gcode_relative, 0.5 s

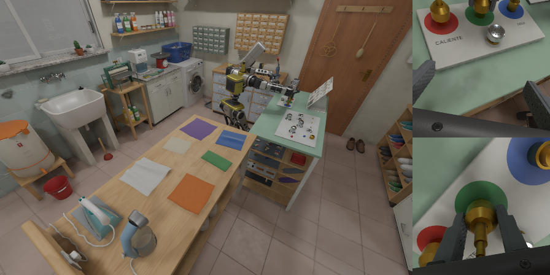R 507 -350 900, 0 0 -100, -99 14 0, 37. L 519 -142 952, -11 -77 -63, -99 14 0, 110. Base. Camera -1332 -1322 1797, 44 64 -63, 83 -56 1

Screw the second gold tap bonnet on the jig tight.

T1 G91 G1 X0.0 Y0.0 Z0.0 A0.0 B0.0 C-34.1 S33.1
